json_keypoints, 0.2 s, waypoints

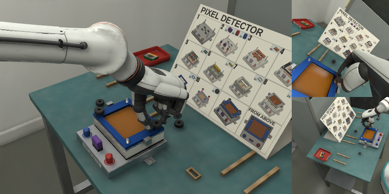R 542 -146 95, 0 1 -100, 95 -30 0, 11, tips 22 45 176, 22 89 178, 10 64 89, -14 61 79, -31 60 72. Base. Camera 68 -517 611, 61 52 -59, 64 -77 -2
{"arm": {"points": [541.9, -146.7, 214.8, 527.7, -141.3, 94.8, 556.9, -150.6, 94.9], "thumb": [21.6, 44.5, 176.2], "index": [22.3, 88.9, 178.3], "middle": [9.7, 64.1, 89.3], "ring": [-14.5, 60.7, 79.5], "little": [-31.1, 59.7, 72.0]}, "base": [0.0, 0.0, 0.000]}

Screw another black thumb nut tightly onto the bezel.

{"arm": {"points": [540.5, -145.8, 214.3, 531.9, -141.9, 94.2, 549.6, -151.3, 94.3], "thumb": [22.4, 52.0, 174.8], "index": [23.6, 78.3, 175.5], "middle": [9.6, 64.2, 89.3], "ring": [-14.0, 60.6, 79.8], "little": [-30.1, 58.9, 72.1]}, "base": [0.0, 0.1, 0.000]}
